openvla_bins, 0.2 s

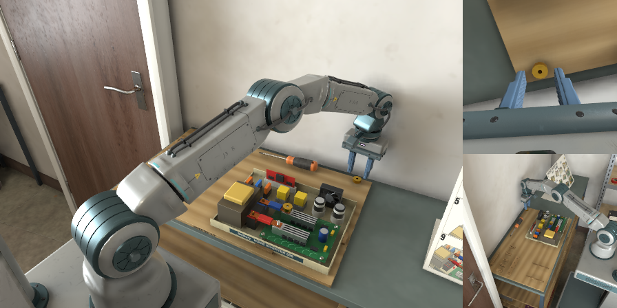R 378 50 1035, 3 82 57, -77 -35 53, 38. Base. Camera 702, -2 -82 -57

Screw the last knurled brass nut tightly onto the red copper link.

131 130 132 127 115 120 88 128 128 128
